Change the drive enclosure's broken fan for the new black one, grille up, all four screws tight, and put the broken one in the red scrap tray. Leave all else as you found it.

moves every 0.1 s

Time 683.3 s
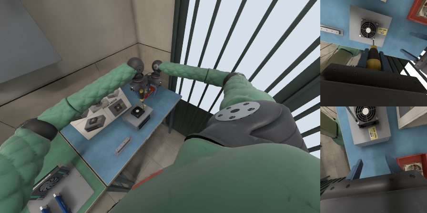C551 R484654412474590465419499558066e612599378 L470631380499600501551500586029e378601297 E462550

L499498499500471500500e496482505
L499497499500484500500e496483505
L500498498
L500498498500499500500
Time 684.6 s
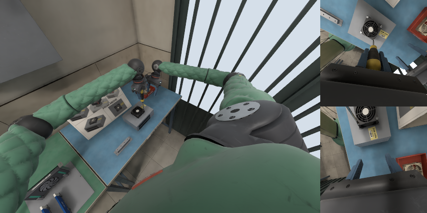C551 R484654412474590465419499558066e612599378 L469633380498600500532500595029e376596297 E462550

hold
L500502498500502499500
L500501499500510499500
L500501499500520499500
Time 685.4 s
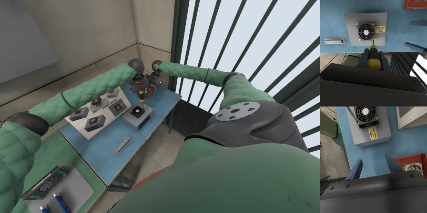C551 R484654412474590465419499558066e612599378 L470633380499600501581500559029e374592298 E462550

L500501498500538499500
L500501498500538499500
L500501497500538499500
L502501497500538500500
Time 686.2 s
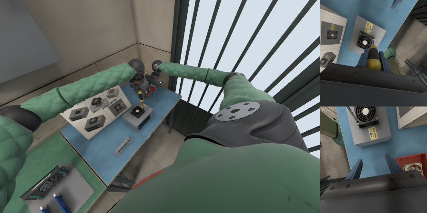C551 R484654412474590465419499558066e612599378 L470633380501600501589500453029e372584299 E462550

L500501497500538499500
L499502497500538499500
L500502497500538500500
L500501498499537500500
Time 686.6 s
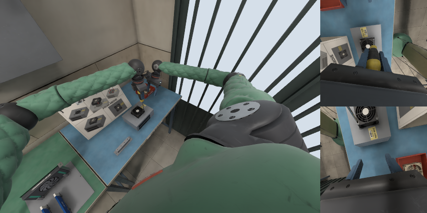C551 R484654412474590465419499558066e612599378 L470633379501600501551500414029e371581300 E462550

L500501498499538500500
L500501498499538500500
L500502497500539500500
L499502497500538499500
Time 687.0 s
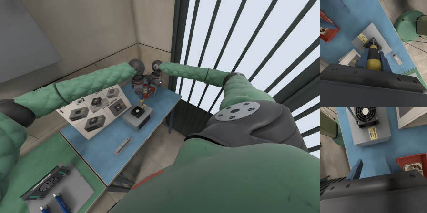C551 R484654412474590465419499558066e612599378 L470633379501600500497500400029e371577300 E462550

L498501497500537499500
L498501499499538499500
L500501499499539500500
L499502498500538500500
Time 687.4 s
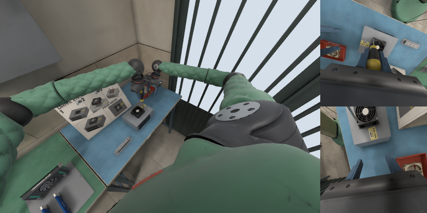C551 R484654412474590465419499558066e612599378 L470633379501600498444499417029e371575301 E462550

L500502497501538500500
L500501498500538500500
L499501498500538500500
L498501498500538499500
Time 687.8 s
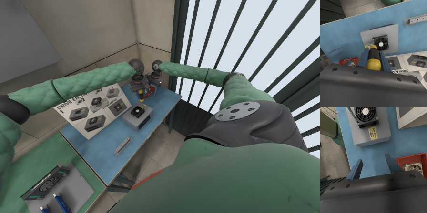C551 R484654412474590465419499558066e612599378 L469633379500600498409500458029e370573301 E462550

L498501498500538499500
L500502499500538500500
L500501499500538500500
L500501499500534500500
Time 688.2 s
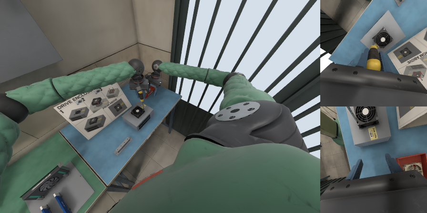C551 R484654412474590465419499558066e612599378 L469633379499600498401500512029e370571301 E462550

L500502499500528500500
L500502497501517500500
L499502497501507499500
hold
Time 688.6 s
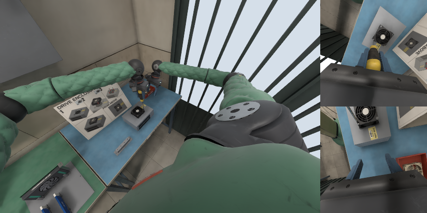C551 R484654412474590465419499558066e612599378 L469633379499600499405500532029e370570301 E462550

hold
L500497499
L500496499
L500494498
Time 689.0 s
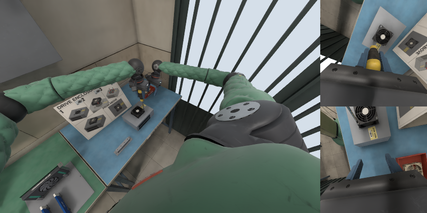C551 R484654412474590465419499558066e612599378 L469632379499600498405500532029e370569301 E462550

L500493499500498500500
L499495499500489500500
L500497498500478500500
L500498497500464500500
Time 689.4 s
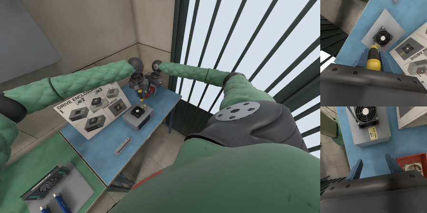C551 R484654412474590465419499558066e612599378 L469631379500600498400500510029e370570301 E462550

L501498498500453501500
L500499498500448501500e505509502
L500499498500448500500
L500498498500447500500
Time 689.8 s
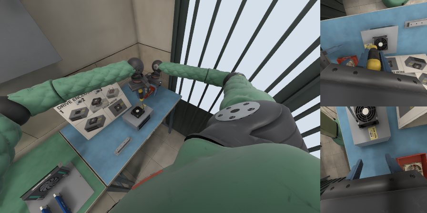C551 R484654412474590465419499558066e612599378 L469631378501600498422500438029e370573300 E462550

L501498498500448501500
L501498498500447501500e506511502
L500499498500447500500
L500499498500447500500
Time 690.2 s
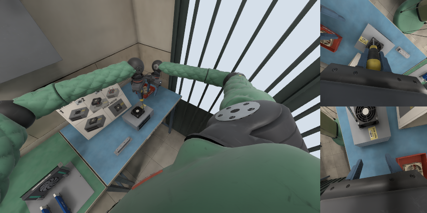C551 R484654412474590465419499558066e612599378 L470631379502600499488499401029e371578300 E462550

L500498498500447500500
L501498499500447501500e507513502
L501499499500447501500
L500498499500447500500
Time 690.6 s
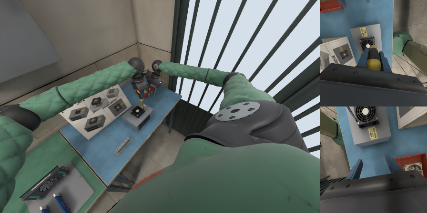C551 R484654412474590465419499558066e612599378 L471631379501600500562499421029e372583299 E462550

L500498499500447500500
L499499498500447500500e507514500
L499498499500447500500
L499498499500448500500
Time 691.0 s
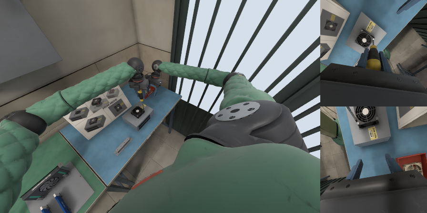C551 R484655412474590465419499558066e612599378 L470631380501600501599499488029e374590298 E462550

L501499498500447501500
L501498499500446501500
L500499499500448500500e509517500
L499499499500447500500
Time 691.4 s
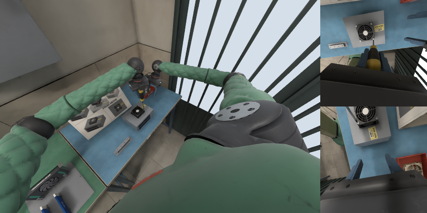C551 R484654412474590465419499558066e612599378 L470631380500600500578500562029e376597297 E462550

L499498497501449500500e509515500
L499498498500459500500e503499502
L500498498500470501500e497482506
L501497499500484501500e498483506
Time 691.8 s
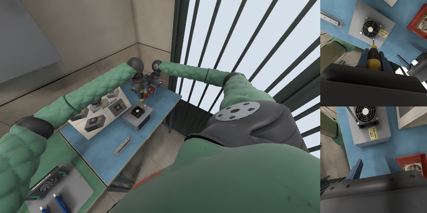C551 R484654412474590465419499558066e612599378 L469631380499600500535500594029e376597297 E462550

hold
L499498498500499499500
hold
L499499498
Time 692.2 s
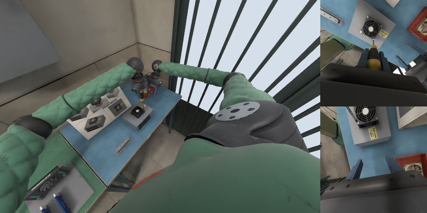C551 R484654412474590465419499558066e612599378 L469631380499600500532500595029e375596297 E462550

L500500499
L500502499
L500503499
L499504499
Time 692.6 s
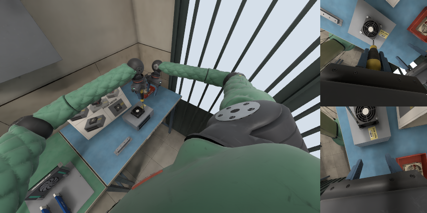C551 R484654412474590465419499558066e612599378 L469632380499600500532500595029e376597297 E462550

L500503499
L500503498
hold
L501502499500502500500
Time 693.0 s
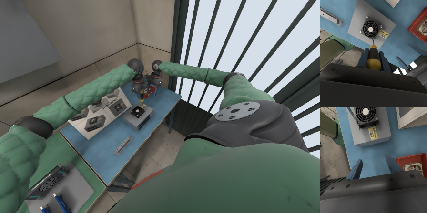C550 R484654412474590465419499558066e612599379 L469633380499600500533500594029e376597297 E462550

L501501499500510500500
L501501497501520500500
L500501497501529499500
L500501499500535499500
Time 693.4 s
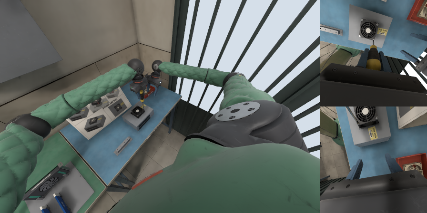C551 R484654412474590465419499558066e612599378 L469633380499600501561500579029e375595298 E462550

L501501498500537500500
L501501497501538500500
L500501498500538499500
L499501498500537499500
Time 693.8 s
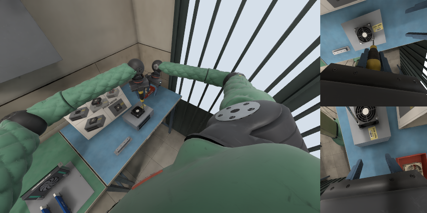C551 R484654412474590465419499558066e612599378 L470633380500600501594500535029e374590298 E462550

L501501498500538500500
L501502498500538500500
L501501498500539500500
L499501498500538499500
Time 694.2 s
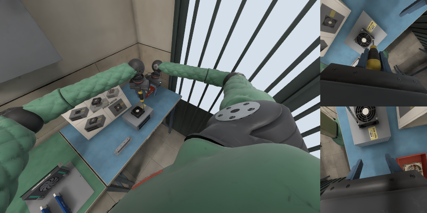C551 R484654412474590465419499558066e612599378 L470633380500600501598500480029e373586299 E462550

L499501498500537499500
L500501498500538500500
L500501498500538500500
L500501498500539500500
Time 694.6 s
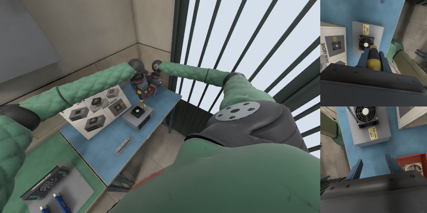C551 R484654412474590465419499558066e612599378 L470633380502600500572499431029e372583300 E462550

L500502496501538500500
L500501496501538500500
L500501497500539500500
L500501499499538500500
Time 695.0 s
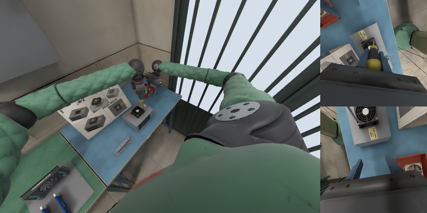C551 R484654412474590465419499558066e612599378 L470633379501600500524500403029e371579300 E462550

L499502498500537500500
L498502498500538499500
L498501498500538499500
L499501498500538500500
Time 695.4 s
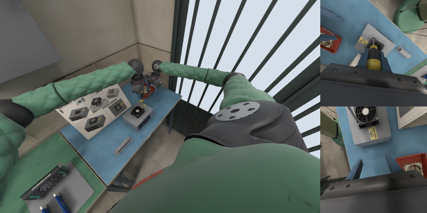C551 R484654412474590465419499558066e612599378 L470633379502600499470499404029e371577300 E462550

L499501499500538500500
L499501499500538500500
L499502497501538500500
L499501498501538500500
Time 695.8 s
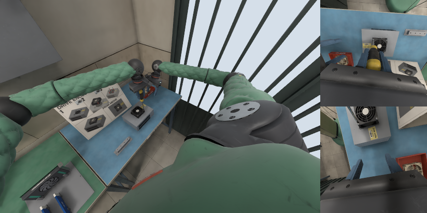C551 R484654412474590465419499558066e612599378 L469633379501600498424500435029e370574300 E462550

L499501498501537500500
L499501498501538500500
L499501498501539500500
L499502499500538500500
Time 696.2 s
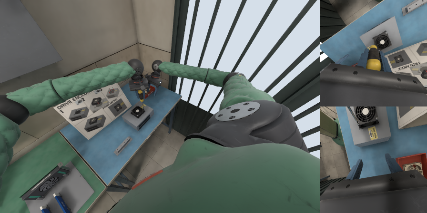C551 R484654412474590465419499558066e612599378 L469633379501600498401500485029e370572301 E462550

L499501500500538500500
L499501498501534500500
L500501498501528500500
L499501498501518500500
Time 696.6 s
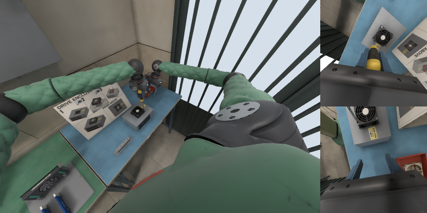C551 R484654412474590465419499558066e612599378 L469633379500600498405500530029e370570301 E462550

hold
hold
hold
L500497498
L500495498
